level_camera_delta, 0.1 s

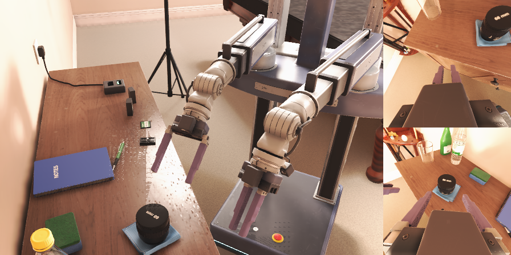R -48 528 627, -37 59 -72, -90 -1 45, 80. L 99 580 507, -38 81 -46, -65 12 75, 18. Camera 643, 0 54 84, 100 0 0

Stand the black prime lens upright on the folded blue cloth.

done
